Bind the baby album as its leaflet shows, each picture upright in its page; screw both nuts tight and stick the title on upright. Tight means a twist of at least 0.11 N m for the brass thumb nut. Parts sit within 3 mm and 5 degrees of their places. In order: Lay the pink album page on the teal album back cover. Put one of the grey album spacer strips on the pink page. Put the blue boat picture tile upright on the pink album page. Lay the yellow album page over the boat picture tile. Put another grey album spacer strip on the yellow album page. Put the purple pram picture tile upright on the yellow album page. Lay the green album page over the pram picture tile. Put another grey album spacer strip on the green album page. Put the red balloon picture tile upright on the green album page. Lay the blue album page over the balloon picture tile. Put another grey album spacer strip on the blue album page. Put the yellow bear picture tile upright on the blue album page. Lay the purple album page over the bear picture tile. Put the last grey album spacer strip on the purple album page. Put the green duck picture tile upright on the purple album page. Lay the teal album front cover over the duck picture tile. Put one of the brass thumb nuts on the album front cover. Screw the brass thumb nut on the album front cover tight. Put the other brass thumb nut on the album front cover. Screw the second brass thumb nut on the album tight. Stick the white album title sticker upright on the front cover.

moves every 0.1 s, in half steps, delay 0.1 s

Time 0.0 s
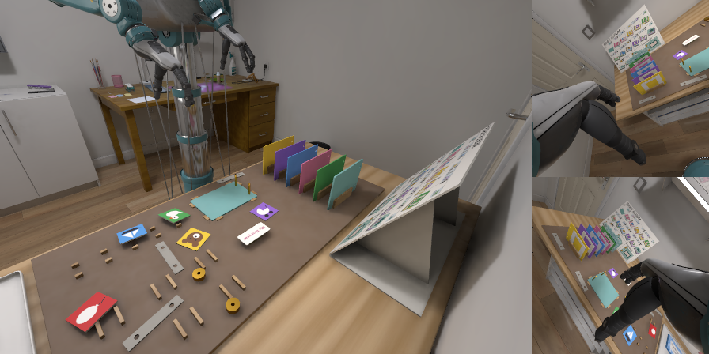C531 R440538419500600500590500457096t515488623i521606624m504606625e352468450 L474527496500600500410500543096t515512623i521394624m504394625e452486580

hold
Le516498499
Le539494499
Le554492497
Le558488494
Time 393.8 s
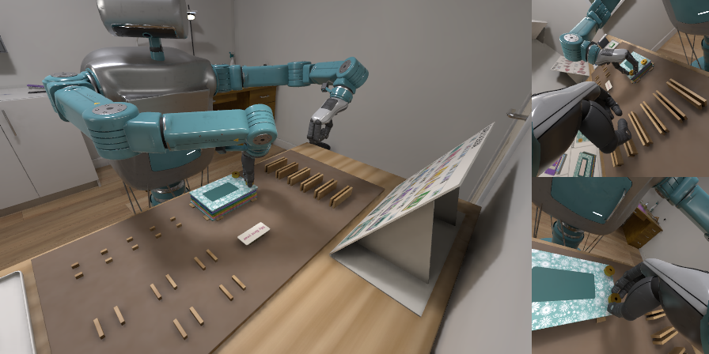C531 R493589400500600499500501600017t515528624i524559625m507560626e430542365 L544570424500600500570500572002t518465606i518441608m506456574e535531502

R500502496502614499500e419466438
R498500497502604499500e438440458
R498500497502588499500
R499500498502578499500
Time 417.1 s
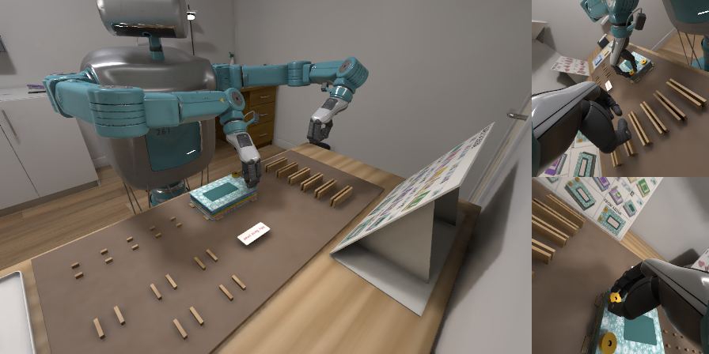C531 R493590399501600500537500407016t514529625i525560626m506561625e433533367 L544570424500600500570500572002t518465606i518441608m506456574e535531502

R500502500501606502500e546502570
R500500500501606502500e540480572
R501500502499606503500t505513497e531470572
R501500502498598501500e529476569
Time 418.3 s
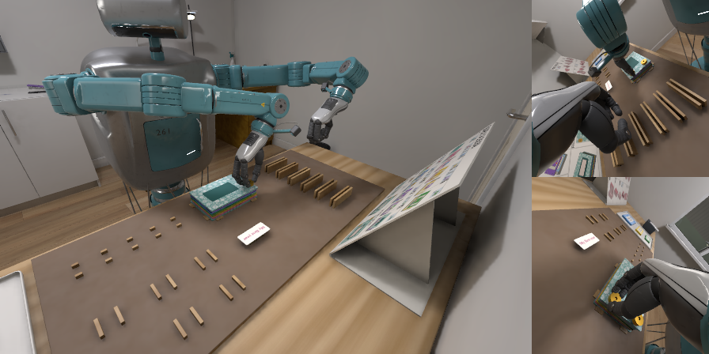C531 R493590399500600499431500428016t516530625i524560626m506562625e446531391 L544570424500600500570500572002t518465606i518441608m506456574e535531502

R501500502501474502500t499499500i500501500m500501500
R501500502501460502500i500501500m500502500e492502479
R502500499503434501500t500498500i500502500m500503500e483504458
R500502500503412501500t500498500i500502500m500503500
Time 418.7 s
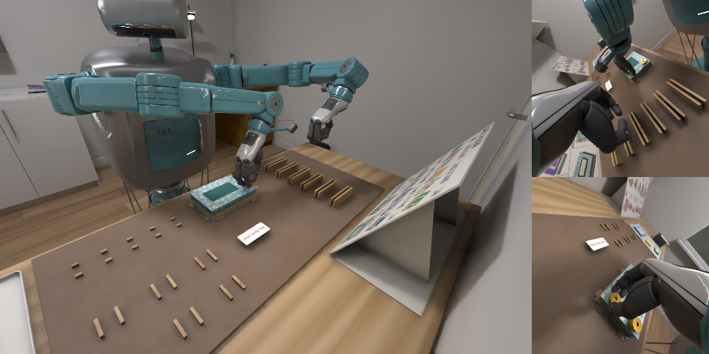C531 R493590399500600500450500413020t516528625i524562626m506563625e445530388 L544570424500600500570500572002t518465606i518441608m506456574e535531502

R498502501500402500500t499493499i500510499m500507500e465494437
R498500501500400500500t499493499e459506431
R500500500502400499500t500496499i500507499e453508428
R500500500502400499500t500499500i500502500
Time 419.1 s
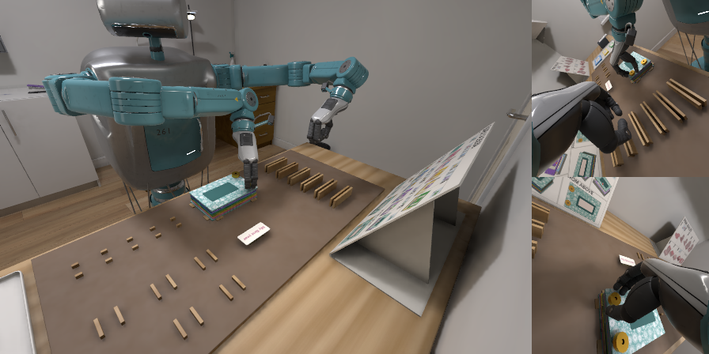C531 R493590399500600500521500402034t515521624i524571626m506570625e438530376 L544570424500600500570500572002t518465606i518441608m506456574e535531502

R500500500500400500500t500501500
R500500500500400500500t500501500
R500500500501400502500t500501500e431492439
R500502500501400502500
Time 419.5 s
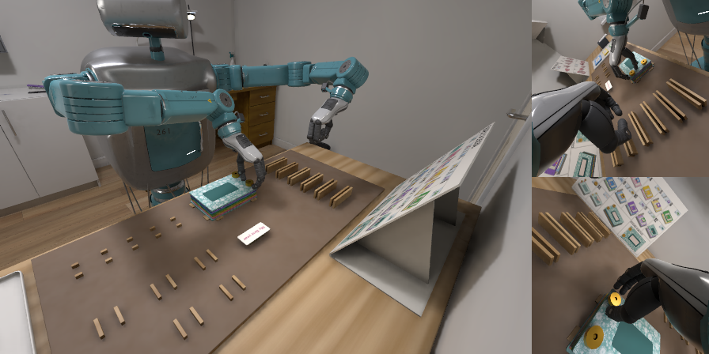C531 R493590400500600500582500442034t515522624i524571626m506571625e426530361 L544570424500600500570500572002t518465606i518441608m506456574e535531502

R500500500503402501500
R499500498503404501500e447504465
R501500497502412499500
R502500499502418499500
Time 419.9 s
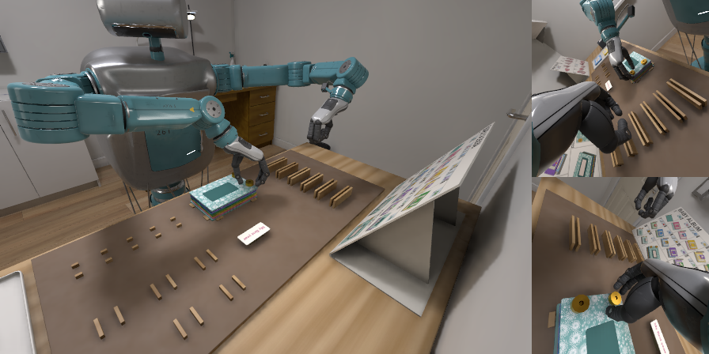C531 R493590399500600499599500511034t515522624i524571626m506571625e414530352 L544570423500600500570500572002t518465606i518441608m506456574e535531502

R502500499503422501500
R502500499503422501500
R502500499500418500500
R500500500500418500500
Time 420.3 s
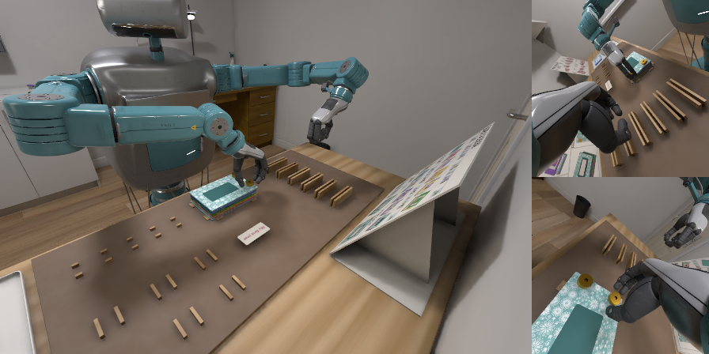C531 R493590399500600500577500564034t515522624i524571626m506571625e412534350 L544570423500600500570500572002t518465606i518441608m506456574e535531502

R501500502502444499500
hold
R500500500499496498500
hold
